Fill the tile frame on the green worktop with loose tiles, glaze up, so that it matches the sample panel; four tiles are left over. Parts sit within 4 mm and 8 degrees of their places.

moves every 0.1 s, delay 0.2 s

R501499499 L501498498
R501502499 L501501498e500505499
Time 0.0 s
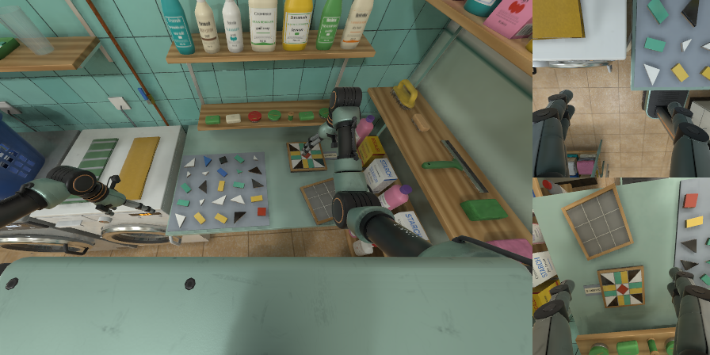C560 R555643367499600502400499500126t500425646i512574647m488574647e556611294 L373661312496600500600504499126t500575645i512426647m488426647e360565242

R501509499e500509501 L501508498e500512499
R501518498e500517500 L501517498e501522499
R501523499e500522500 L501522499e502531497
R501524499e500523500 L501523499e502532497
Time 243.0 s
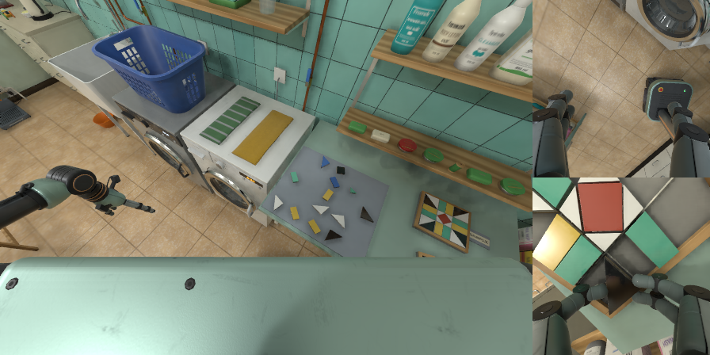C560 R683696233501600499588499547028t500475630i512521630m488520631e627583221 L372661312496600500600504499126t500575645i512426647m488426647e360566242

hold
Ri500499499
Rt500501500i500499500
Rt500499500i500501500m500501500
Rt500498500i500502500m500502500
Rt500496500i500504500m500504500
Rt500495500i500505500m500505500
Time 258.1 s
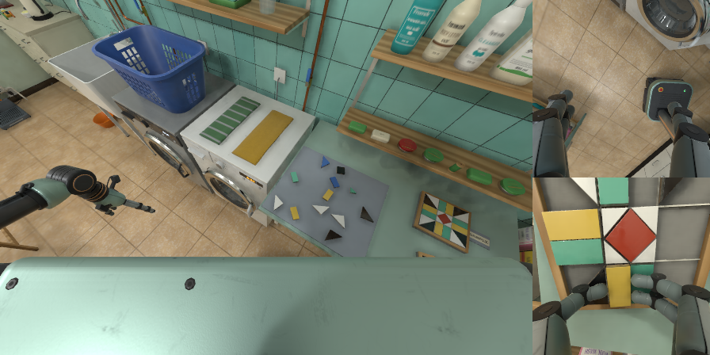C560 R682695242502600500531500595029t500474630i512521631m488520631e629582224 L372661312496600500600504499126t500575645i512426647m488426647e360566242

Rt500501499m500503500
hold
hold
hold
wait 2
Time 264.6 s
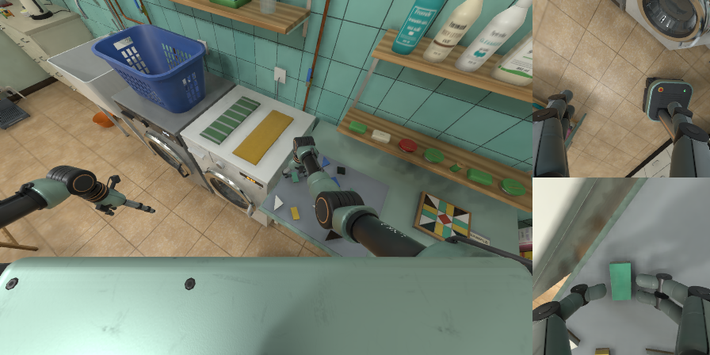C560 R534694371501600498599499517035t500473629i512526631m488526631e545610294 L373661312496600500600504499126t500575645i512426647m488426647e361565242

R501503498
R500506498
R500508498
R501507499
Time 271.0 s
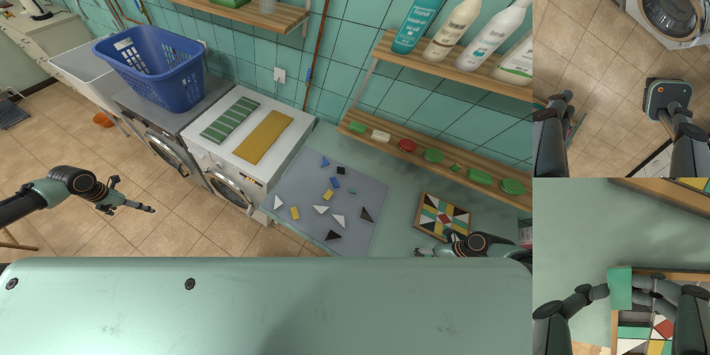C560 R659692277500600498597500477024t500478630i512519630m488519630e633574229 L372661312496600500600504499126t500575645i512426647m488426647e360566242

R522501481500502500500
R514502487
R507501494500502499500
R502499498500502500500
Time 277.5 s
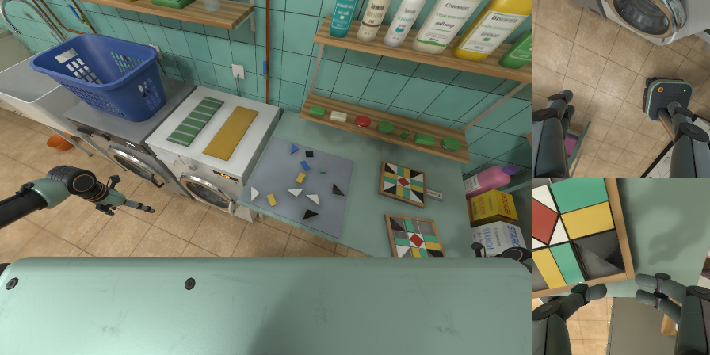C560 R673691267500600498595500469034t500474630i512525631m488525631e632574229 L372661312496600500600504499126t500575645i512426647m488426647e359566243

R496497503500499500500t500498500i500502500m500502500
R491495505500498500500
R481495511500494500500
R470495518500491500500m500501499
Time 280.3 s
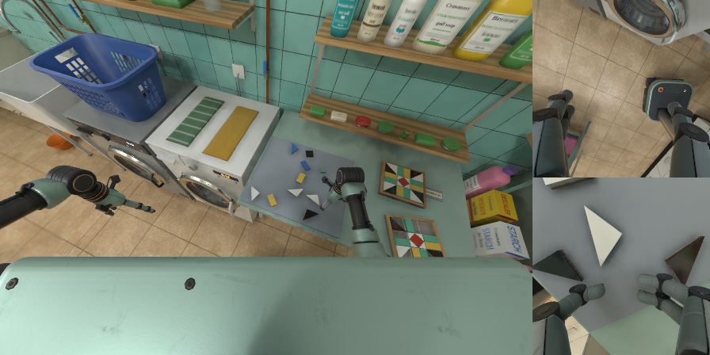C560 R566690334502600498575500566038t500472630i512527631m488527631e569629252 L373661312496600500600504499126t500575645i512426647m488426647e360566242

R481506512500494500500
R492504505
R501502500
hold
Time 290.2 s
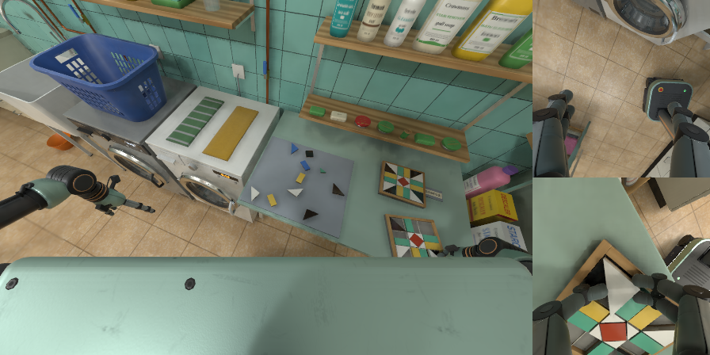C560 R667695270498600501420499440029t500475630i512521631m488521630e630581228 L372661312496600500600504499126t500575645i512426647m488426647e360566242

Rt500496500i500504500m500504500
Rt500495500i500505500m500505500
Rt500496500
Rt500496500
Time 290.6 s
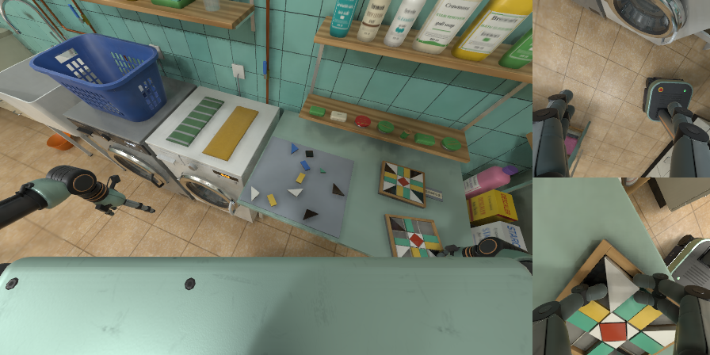C560 R667695270498600501420499440032t500473630i512523631m488523631e630581228 L372661312496600500600504499126t500575645i512426647m488426647e360566242

hold
Rt500499500
Rt500501500
hold
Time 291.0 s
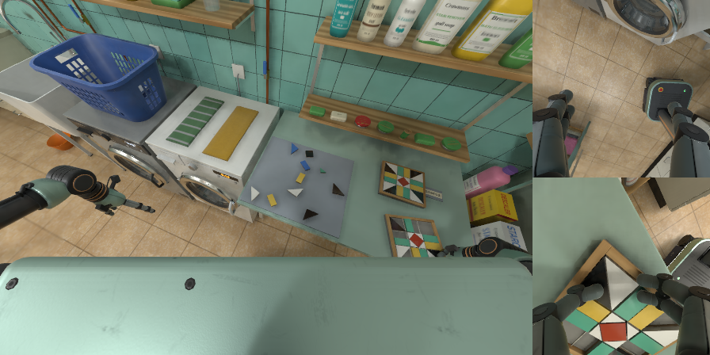C560 R667695270498600501420499440041t500469630i512527631m488527631e630581228 L372661312496600500600504499126t500575645i512426647m488426647e360566242

hold
Rt500501500
hold
R500498499
R500497499
R500494500i500501500
R500492499t500501500
R500490499
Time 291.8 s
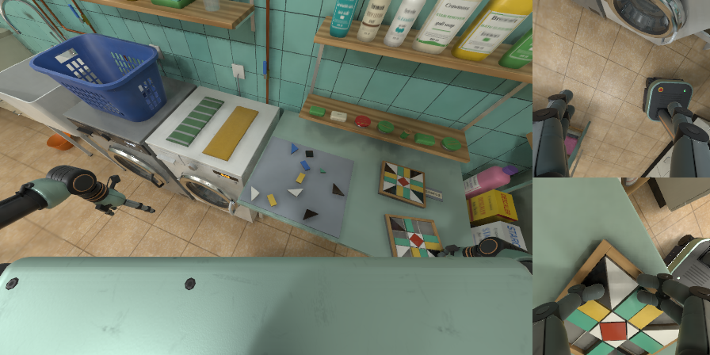C560 R667694270498600501420499441040t500470630i512527631m488527631e631580228 L372661312496600500600504499126t500575645i512426647m488426647e360566242

R499490499
R499491500
R500493500
hold
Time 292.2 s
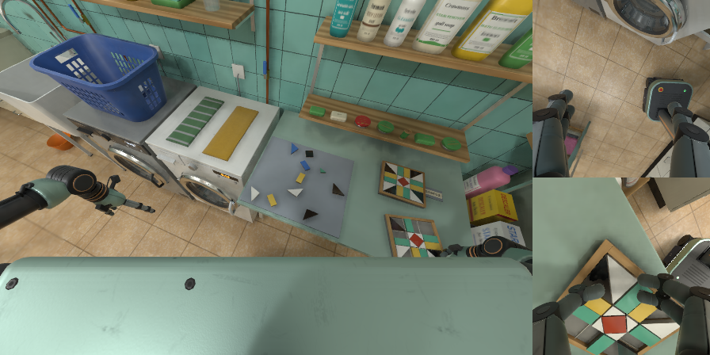C560 R667691270498600501420499441039t500471630i512528631m488527631e633574230 L372661312496600500600504499126t500575645i512426647m488426647e360566242

hold
hold
R496499503t500501500i500499500
R490498508
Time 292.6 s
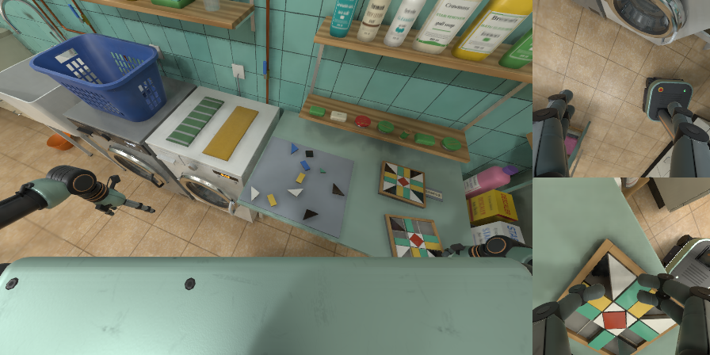C560 R667690270498600501420499441039t500471630i512528631m488527631e634571231 L372661312496600500600504499126t500575645i512426647m488426647e360566242

R482498517
R474498525500501500500
R467499531
R463499534500501500500
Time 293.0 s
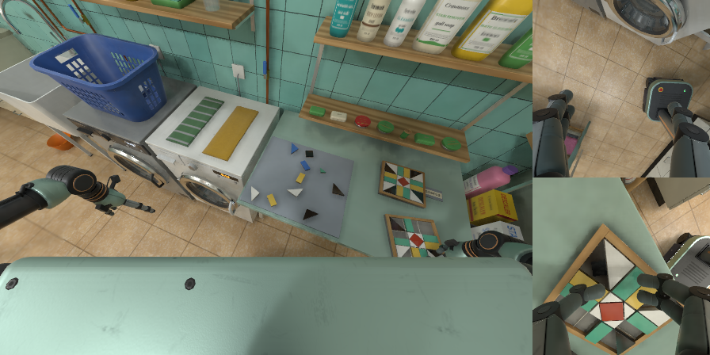C560 R662689275498600501420499441038t500472630i512527631m488527631e634571231 L372661312496600500600504499126t500575645i512426647m488426647e360566242

R462499535500501500500
R462499534500502500500
R462499534
R462498534500501500500
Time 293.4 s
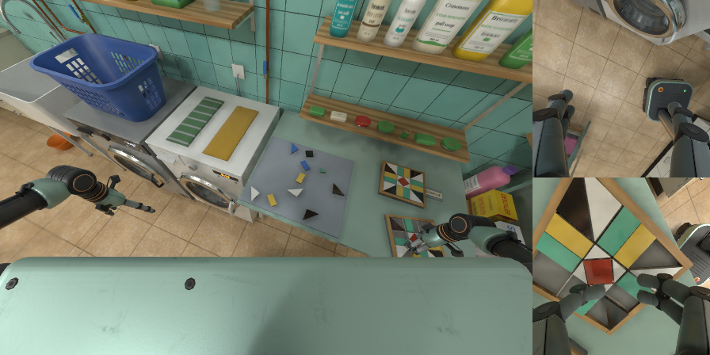C560 R647689289498600501419499442038t500472630i512527631m488527631e631580231 L372661312496600500600504499126t500575645i512426647m488426647e360566242

R463498535500501500500
R463499535500502500500
R463500535
R462500536
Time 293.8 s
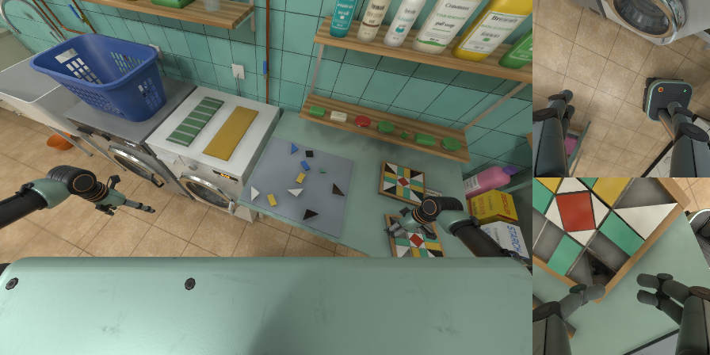C560 R632689303498600501417499444038t500472630i512527631m488527631e623595233 L372661312496600500600504499126t500575645i512426647m488426647e360566242

R463499535500501500500
R465499533500502500500
R463500535
R464501535
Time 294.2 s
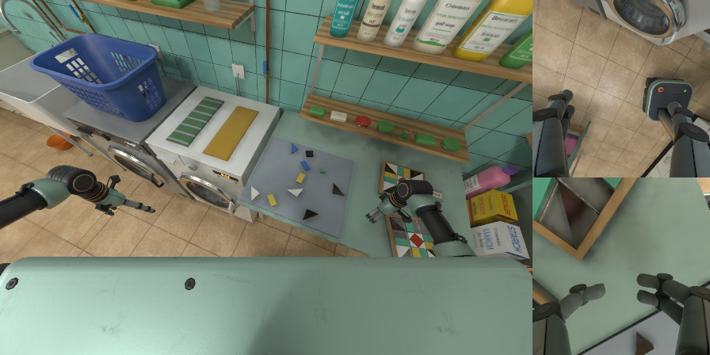C560 R616689318498600501416499445038t500472630i512527631m488527631e610610242 L372661312496600500600504499126t500575645i512426647m488426647e360566242

R462501536501501500500
R462501535501502499500
R462501535
R463502534500501500500
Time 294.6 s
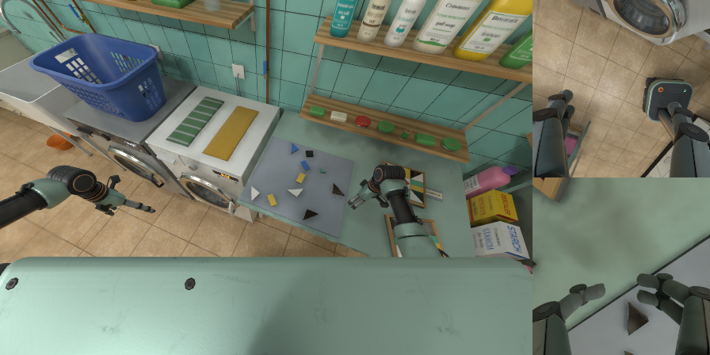C560 R601689333498600501415499447038t500472630i512527631m488527631e595620254 L372661312496600500600504499126t500575645i512426647m488426647e360566242

R468505530500501500500
R476508522500501500500
R487508513
R495506504
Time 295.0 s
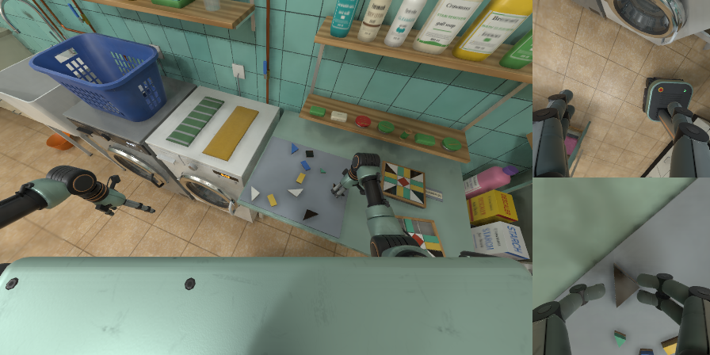C560 R587691346499600501414499448038t500472630i512527631m488527631e580623268 L373661312496600500600504499126t500575645i512426647m488426647e360566242

hold
hold
hold
hold
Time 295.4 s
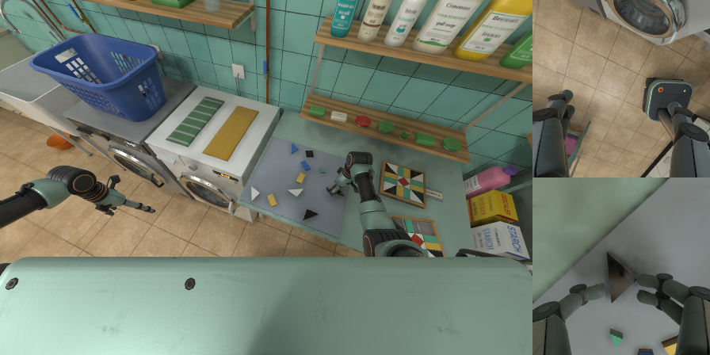C560 R584693348499600501414499448038t500472630i512527631m488527631e576622272 L372661312496600500600504499126t500575645i512426647m488426647e360565242

hold
hold
R502500499
hold
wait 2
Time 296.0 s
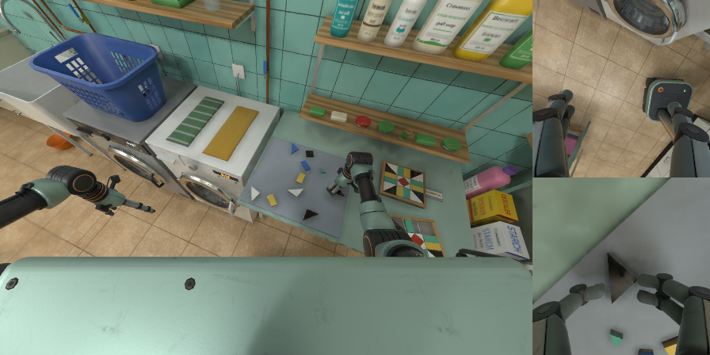C560 R585693348499600501414499448038t500472630i512527631m488527631e576622272 L372661312496600500600504499126t500575645i512426647m488426647e360566242

R501500499
R501502498
R501505497500501500500
R500508496
R500509497
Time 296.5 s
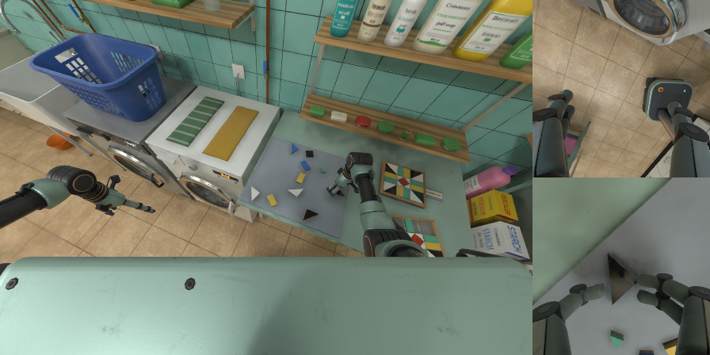C560 R585694348499600501414499449038t500472630i512527631m488527631e576622272 L372661312496600500600504499126t500575645i512426647m488426647e360566242

R501509498
R501506500
R501504500
hold
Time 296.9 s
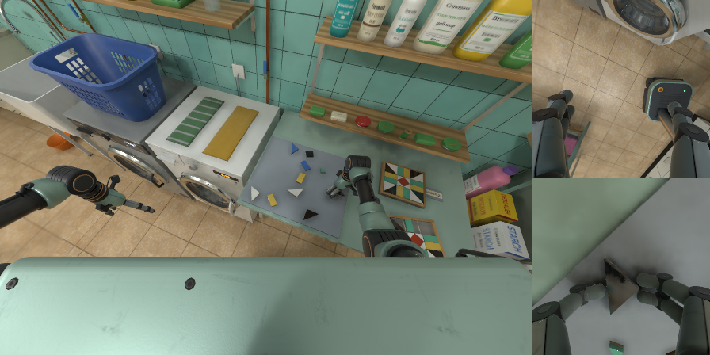C560 R585698347499600501414499449038t500472630i512527631m488527631e576622272 L372661312496600500600504499126t500575645i512426647m488426647e360566242

R501501499
hold
hold
Rt500504500i500496500m500496500
Rt500505500i500495500m500495500
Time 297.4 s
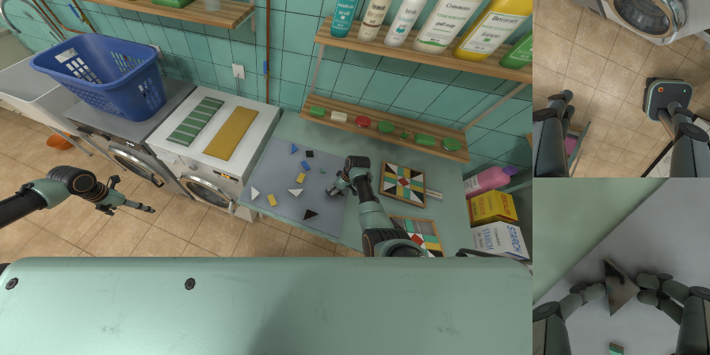C560 R585699348499600501414499449038t500472630i512527631m488527630e576622273 L373661312496600500600504499126t500575645i512426647m488426647e360566242

R501501499
Rt500503500i500495500m500495500
Rt500497500i500498500m500495500
Rt500499500i500499500m500499500
Rt500501498i500499499m500499499
Rm500500499
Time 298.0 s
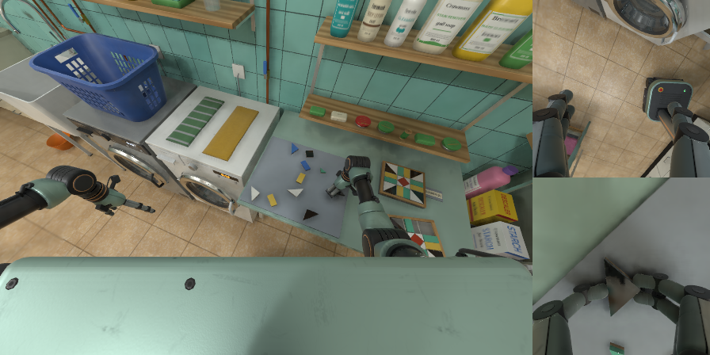C560 R585699348499600501414499449030t500475630i512522630m488521631e576622273 L373661312496600500600504499126t500575645i512426647m488426647e360566242

Rt500504499i500497500m500498500
hold
Rm500498500
hold
R501499499
R501497499
R501494499
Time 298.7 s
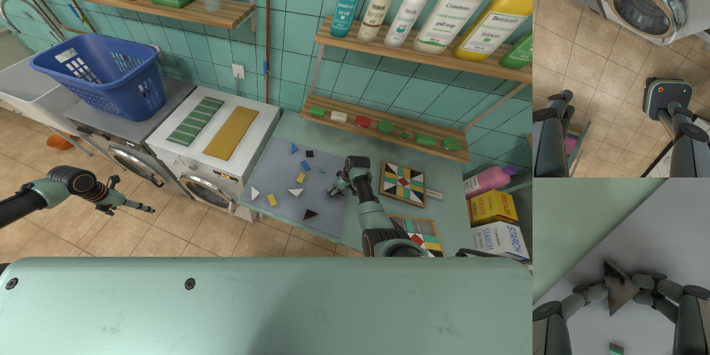C560 R585699347499600501414499449028t500475629i512521630m488521630e576622273 L373661312496600500600504499126t500575645i512426647m488426647e360566242

R501491499
R501489498
R501488498500501500500
R503491497500505500500
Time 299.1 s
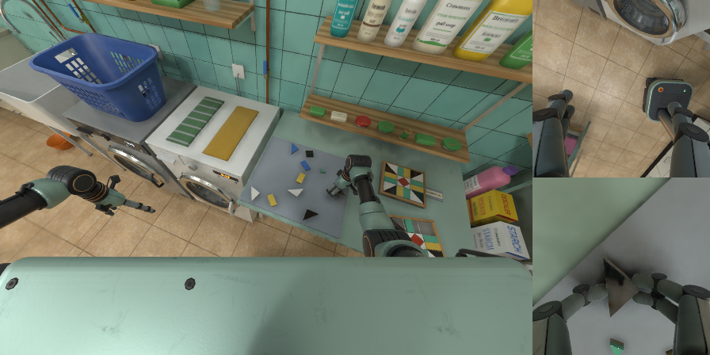C560 R585696347499600501414499449028t500476629i512521631m488521630e576622272 L372661312496600500600504499126t500575645i512426647m488426647e360566242

R505494495500509500500
R509497489500518500500
R513498484500527500500
R516498479500534500500
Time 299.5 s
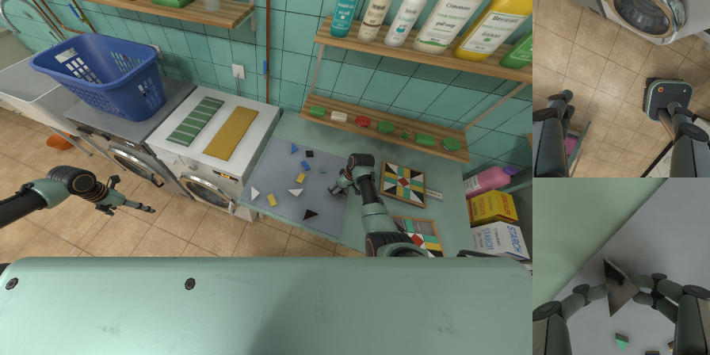C560 R586693346499600501410500457028t500476629i512521631m488521630e577623270 L373661312496600500600504499126t500575645i512426647m488426647e360566242

R518498477500538500500
R517498476500540501500
R517499476500540501500
R518499476500540500500
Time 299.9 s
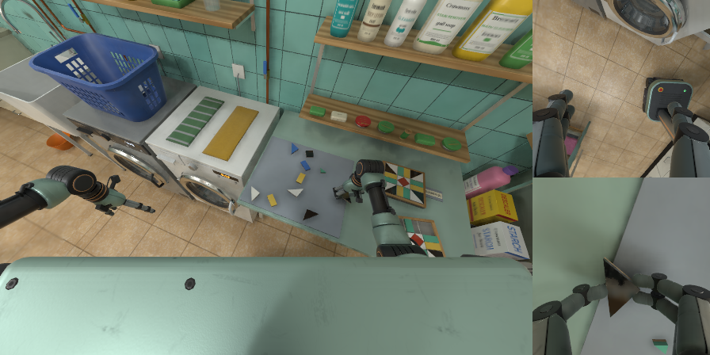C560 R591693338500600501400500504028t500476629i512521631m488521630e583623263 L372661312496600500600504499126t500575645i512426647m488426647e360566242

R518500477500540500500
R518499477500540500500i500497498m500497499
R518499477500540500500
R518499477500540500500
